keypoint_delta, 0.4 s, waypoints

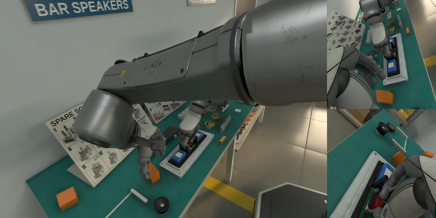R 56 524 595, -10 99 7, -65 -1 -76, 7, tips 17 34 123, 19 67 124, 7 47 74, -11 44 66. L -64 347 333, 0 100 0, -30 0 -95, 66, tips 12 -10 134, 26 -92 135, 7 -92 135, -11 -44 71. Base. Camera 565, -5 49 87, 99 11 0

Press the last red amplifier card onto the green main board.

R501496500495501495504501506t501504499i501496499m500500501r500500501 L500500500499500496501500504t500500500i500500500m500500500r500500500 B500500500
